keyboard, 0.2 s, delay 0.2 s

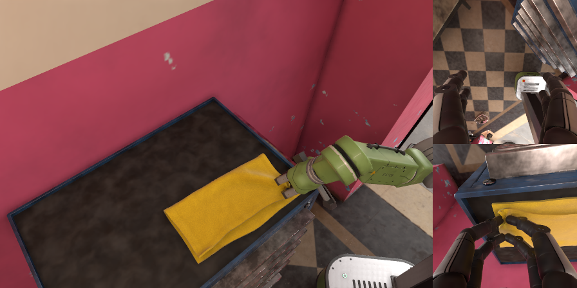R 180 730 431, -24 91 35, -82 0 -57, 2, tips 18 -9 146, 18 9 146, -18 6 146, -18 -6 145. L 64 615 -104, 0 100 0, 11 0 99, 126, tips 18 74 147, 18 -74 147, -18 -74 147, -18 74 147. Camera 1722, -1 79 61, 100 1 0

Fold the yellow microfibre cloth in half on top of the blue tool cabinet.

R> d1 r7 w1 z23 thumb 0 -2 0 index 0 2 0 middle 0 4 0 ring 0 -3 0
